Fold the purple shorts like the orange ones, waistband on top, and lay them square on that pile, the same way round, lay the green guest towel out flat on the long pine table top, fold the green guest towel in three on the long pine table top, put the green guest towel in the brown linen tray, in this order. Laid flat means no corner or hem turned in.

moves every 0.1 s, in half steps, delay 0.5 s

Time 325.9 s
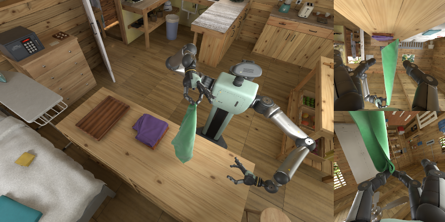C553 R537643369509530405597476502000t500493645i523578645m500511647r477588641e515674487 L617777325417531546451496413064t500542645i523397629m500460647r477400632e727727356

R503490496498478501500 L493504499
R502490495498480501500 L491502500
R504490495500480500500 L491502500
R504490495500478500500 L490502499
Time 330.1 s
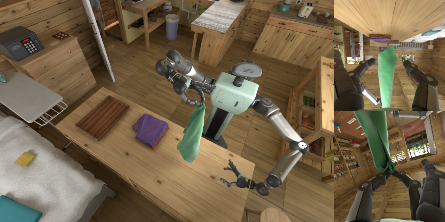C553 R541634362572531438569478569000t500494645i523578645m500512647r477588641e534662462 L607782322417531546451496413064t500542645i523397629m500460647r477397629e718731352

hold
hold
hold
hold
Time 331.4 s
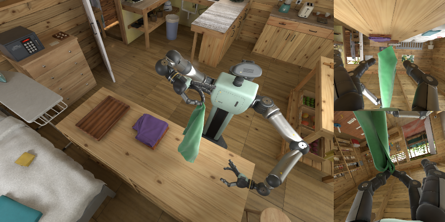C553 R541634362572531438569478569000t500494645i523578645m500512647r477588641e534662462 L607782322417531546451496413064t500542645i523397629m500460647r477397629e718731352

L482510554506466503500i500499499r500499499
L477510549506468503500
L474508549507468505500
L473508547506468506500
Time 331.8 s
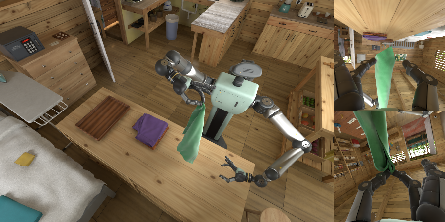C553 R541634362572531438569478569000t500494645i523578645m500512647r477588641e533662462 L606784330410528533465498406060t500540645i523397629m500463647r477397629e729734357

L472506545505468504500
L470504542505468504500
L467502539500466504500
L465504536496466505500e455548484
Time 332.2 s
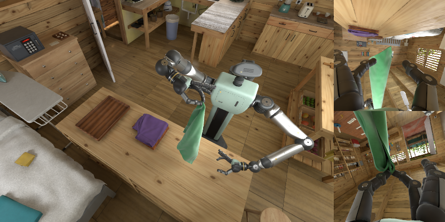C553 R541634362572531438569478569000t500494645i523578645m500512647r477588641e533662462 L602787341404524511490503401060t500540645i523399630m500462647r477399630e737738363

L461504533493468504500
L457504530493468504500
L455504530493466504500
L452502529492466502500
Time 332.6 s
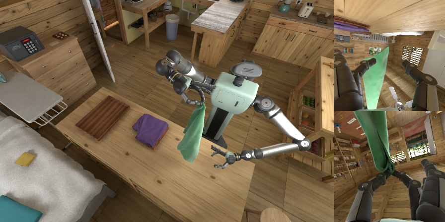C553 R541634362572531438569478569000t500494645i523578645m500512647r477588641e533662462 L595788350403521488514507401060t500540645i523399630m500462647r477399630e736744364

L450502525492466502500
L451502523492466502500
L458502519495472503500
L468500513495480503500
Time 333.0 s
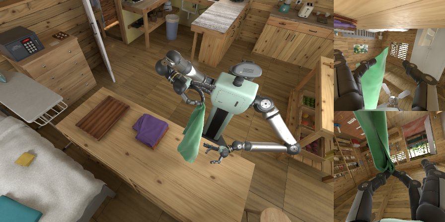C553 R541635362572531438569478569000t500494645i523578645m500512647r477588641e534662461 L587789356408517464537504407060t500540645i523399630m500462647r477399630e724756361

L482498505497488502500
hold
hold
hold
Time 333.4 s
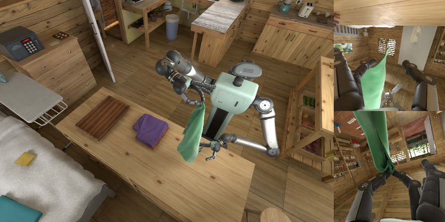C553 R541635362572531438569478569000t500494645i523578645m500512647r477588641e534662461 L577790361419514443558501419060t500540645i523399630m500462647r477399630e701779367

hold
hold
hold
hold
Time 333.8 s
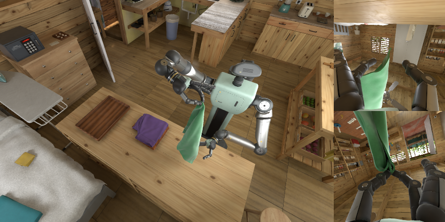C553 R541635362572531438569478569000t500494645i523578645m500512647r477588641e534662461 L572790362425512435566500424060t500540645i523399630m500462647r477399630e690787372

hold
hold
hold
hold
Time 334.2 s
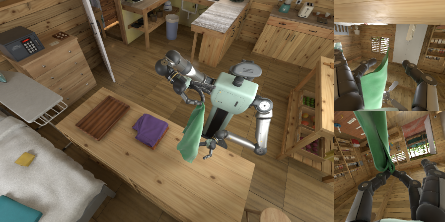C553 R541635362572531438569478569000t500494645i523578645m500512647r477588641e534662461 L572790362425512435566500425060t500540645i523399630m500462647r477399630e690787373

L496496497
L486496492
L477494483
L473494476
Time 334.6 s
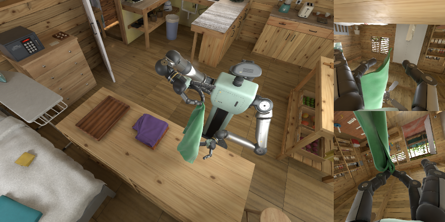C553 R541635362572531438569478569000t500494645i523578645m500512647r477588641e534662461 L572790362425512435566500424060t500540645i523399630m500462647r477399630e690787373

L472494474
L473494476
L473494476
L474496473
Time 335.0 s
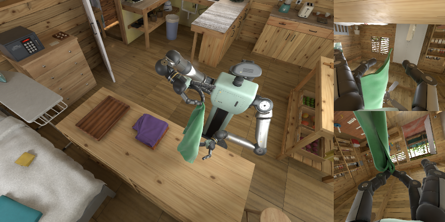C553 R541635362572531438569478569000t500494645i523578645m500512647r477588641e534662461 L570790361425512435566500424060t500540645i523399630m500462647r477399630e689787372

L472496474
L472494474
L478496480
L485496485
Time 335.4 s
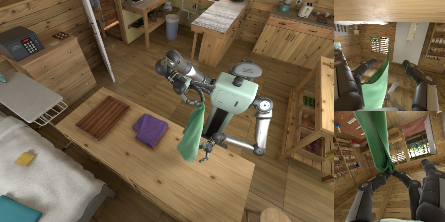C553 R541635362572531438569478569000t500494645i523578645m500512647r477588641e534662461 L563789355425512435566500425060t500540645i523399630m500462647r477399630e686784370

L494496494
hold
hold
hold
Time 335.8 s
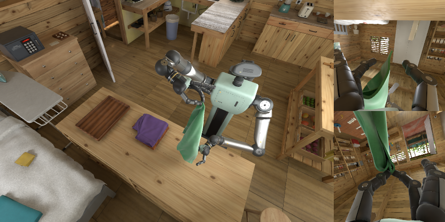C553 R541635362572531438569478569000t500494645i523578645m500512647r477588641e534662461 L557788349425512435566500425060t500540645i523399630m500462647r477399630e682782368

hold
hold
hold
hold
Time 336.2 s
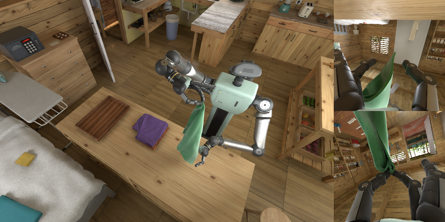C553 R541635362572531438569478569000t500494645i523578645m500512647r477588641e534662461 L555788348425512435566500425060t500540645i523399630m500462647r477399630e681782368

hold
hold
hold
hold
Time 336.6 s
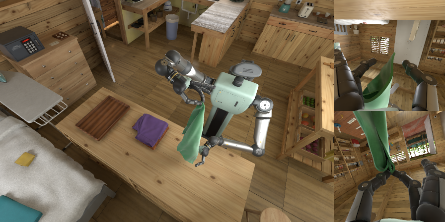C553 R541635362572531438569478569000t500494645i523578645m500512647r477588641e534662461 L555788348425512435566500424060t500540645i523399630m500462647r477399630e681782368

hold
Lt500498500m500502500
Lt500495500m500505500
hold
Lt500495500m500505500
Lt500495500m500505500
Lt500495500m500505500
Lt500495500m500505500
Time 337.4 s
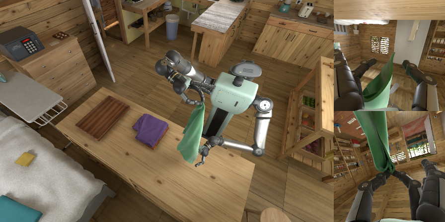C553 R541635362572531438569478569000t500494645i523578645m500512647r477588641e534662461 L555788348425512435566500424060t500540645i523399630m500462647r477399630e681782368

Lt500495500m500505500
Lt500495500m500505500
Lt500495500m500505500
Lt500495500m500505500
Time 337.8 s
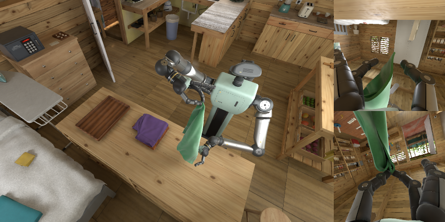C553 R541635362572531438569478569000t500494645i523578645m500512647r477588641e534662461 L555788348425512435566500424049t500535645i523399630m500468647r477399630e681782368

Lt500495500m500505500
Lt500495500m500505500
Lt500495500m500505500
Lt500495500m500505500
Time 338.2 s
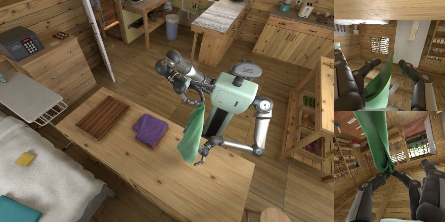C553 R541635362572531438569478569000t500494645i523578645m500512647r477588641e534662461 L555788348425512435566500424038t500529645i523399630m500473647r477399630e681782368

Lt500495500m500505500
Lt500495500m500505500
Lt500495500m500505500
Lt500495500m500505500
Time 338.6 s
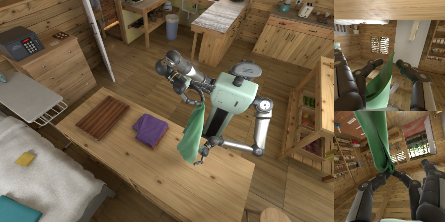C553 R541635362572531438569478569000t500494645i523578645m500512647r477588641e534662461 L555788348425512435566500424027t500524645i523399630m500479647r477399630e681782368

Lt500495500m500505500
Lt500495500m500505500
Lt500495500m500505500
Lt500495500m500505500
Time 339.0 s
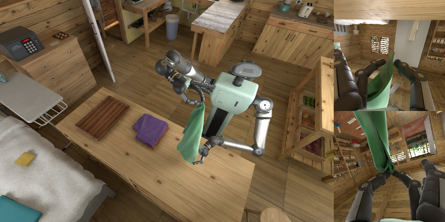C553 R541635362572531438569478569000t500494645i523578645m500512647r477588641e534662461 L555788348425512435566500424017t500519645i523399630m500484647r477399630e681782368

Lt500495500m500506500
Lt500494500
Lt500493499m500508499
Lt500491496i500499499m500513494r500499499
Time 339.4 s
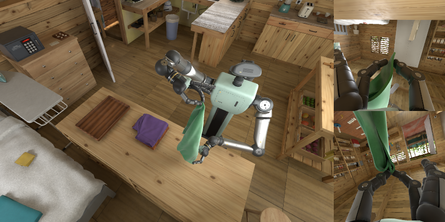C553 R541635362572531438569478569000t500494645i523578645m500512647r477588641e534662461 L555788348425512435566500424006t500514645i523399630m500490647r477399630e681782368

Lt500482491i500502502m500526486r500502502
Lt500475486i500505504m500536476r500505504
Lt500474486i500508506m500537476r500508506
Li500508506r500508506
Li500507505r500507505
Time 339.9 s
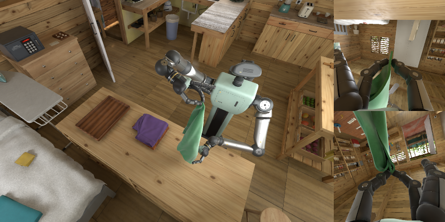C553 R541635362572531438569478569000t500494645i523578645m500512647r477588641e534662461 L555788348425512435566500424002t500511647i523399630m500492649r477399630e681782368

Li500507504r500507504
Li500507504r500507504
Li500507504r500507504
Li500507504r500507504
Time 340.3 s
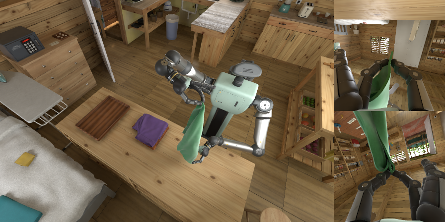C553 R541635362572531438569478569000t500494645i523578645m500512647r477588641e534662461 L555788348425512435566500424000t500511646i523405635m500493648r477405635e681782368

Li500507504r500507504
hold
hold
hold
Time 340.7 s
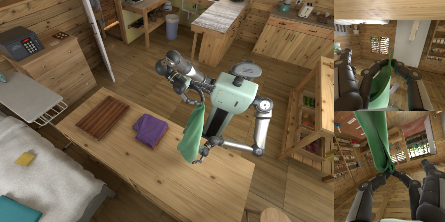C553 R541635362572531438569478569000t500494645i523578645m500512647r477588641e534662461 L555788348425512435566500424000t500511646i523413641m500493648r477413641e681782368

hold
hold
hold
hold
hold
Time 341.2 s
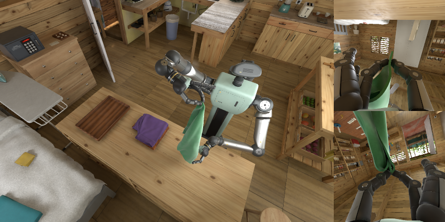C553 R541635362572531438569478569000t500494645i523578645m500512647r477588641e534662461 L555788348425512435566500424000t500511646i523420645m500493648r477420645e681782368

hold
hold
hold
hold
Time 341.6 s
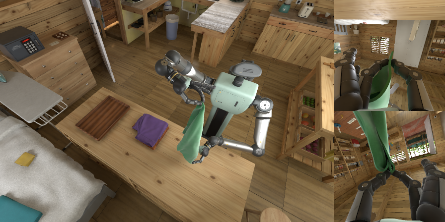C553 R541635362572531438569478569000t500494645i523578645m500512647r477588641e534662461 L555788348425512435566500424000t500511646i523421645m500493648r477421645e681782368

hold
hold
hold
hold
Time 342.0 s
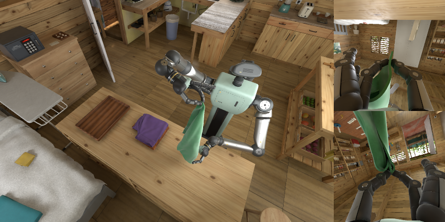C553 R541635362572531438569478569000t500494645i523578645m500512647r477588641e534662461 L555788348425512435566500424000t500511646i523421645m500493648r477421645e681782368

hold
hold
hold
hold
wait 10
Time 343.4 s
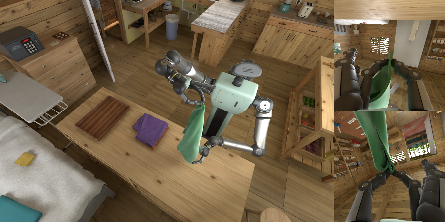C553 R541635362572531438569478569000t500494645i523578645m500512647r477588641e534662461 L555788348425512435566500424000t500511646i523421645m500493648r477421645e681782368

hold
hold
hold
hold
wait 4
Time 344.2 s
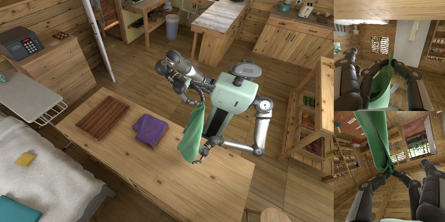C553 R541635362572531438569478569000t500494645i523578645m500512647r477588641e534662461 L555788348425512435566500424000t500511646i523421645m500493648r477421645e681782368

hold
hold
hold
hold
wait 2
